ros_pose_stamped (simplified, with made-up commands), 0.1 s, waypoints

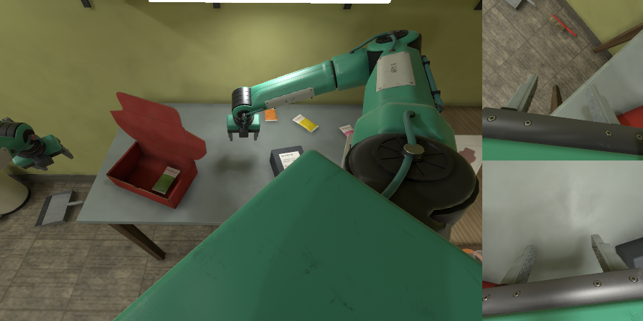R 516 -448 101, 16 -16 -97, -67 -74 1, 81. L 848 102 130, 37 -4 -93, -11 -99 0, 70. Base. Head -43 54. Camera 110 -52 732, 43 -40 -81, -69 -73 0
right_pose: {position: {x: 0.5156, y: -0.4480, z: 0.1006}, orientation: {x: 0.927, y: -0.357, z: 0.104, w: 0.046}}
right_gripper: {position: 0.0813}
left_pose: {position: {x: 0.8478, y: 0.1018, z: 0.1305}, orientation: {x: 0.980, y: -0.053, z: 0.190, w: 0.012}}
left_gripper: {position: 0.0700}
base: {forward: 0.0000, left: 0.0000, turn_left: 0.000}
head: {pan: -0.756, tilt: 0.941}

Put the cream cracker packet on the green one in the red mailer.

right_pose: {position: {x: 0.5347, y: -0.4688, z: 0.0990}, orientation: {x: 0.920, y: -0.372, z: 0.108, w: 0.051}}
left_pose: {position: {x: 0.8476, y: 0.1018, z: 0.1309}, orientation: {x: 0.980, y: -0.053, z: 0.190, w: 0.013}}
base: {forward: 0.0000, left: -0.0004, turn_left: 0.001}
